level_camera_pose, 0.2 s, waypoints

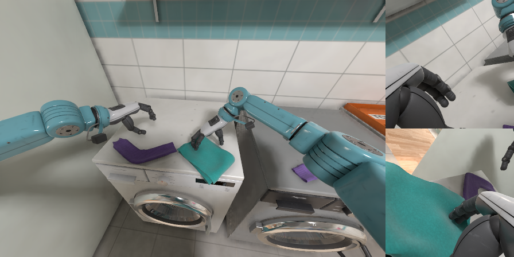R 66 403 369, -1 100 1, -98 -1 -20, 96, tips 15 -12 123, 21 101 125, 5 106 126. L -168 296 375, 39 87 30, -45 47 -76, 46, tips 15 -16 124, 21 -77 125, 4 -78 125. Base. Head 9 40. Camera 429, 0 65 76, 100 0 0
R516601342499600501402499480096t500500500i500500500m500500500 L458574344539587530455547424046t500500500i500500500m500500500 B500500500 E500500

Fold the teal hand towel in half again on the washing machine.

R515601339501600500405501469096i500493502m501502500
